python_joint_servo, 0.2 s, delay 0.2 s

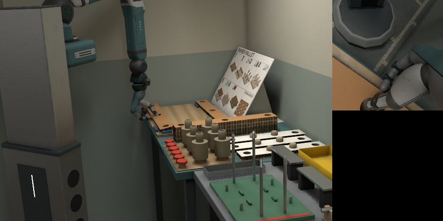R joints 13 67 112 2 -140, 427 -118 0, 35 -48 -80, -48 64 -60, 11, tips 20 13 127, 20 38 111, 5 40 64. Torso joints 868. Base. Camera -1253 -1202 563, 83 49 -25, 50 -87 -6
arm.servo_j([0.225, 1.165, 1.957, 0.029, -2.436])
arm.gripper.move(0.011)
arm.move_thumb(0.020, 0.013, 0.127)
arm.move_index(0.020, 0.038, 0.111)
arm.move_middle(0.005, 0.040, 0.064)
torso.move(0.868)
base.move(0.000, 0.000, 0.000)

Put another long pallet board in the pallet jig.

arm.servo_j([0.223, 1.166, 1.967, 0.019, -2.443])
arm.gripper.move(0.000)
arm.move_thumb(0.018, 0.020, 0.127)
arm.move_index(0.020, 0.035, 0.108)
arm.move_middle(0.005, 0.039, 0.065)
base.move(0.000, 0.000, -0.001)
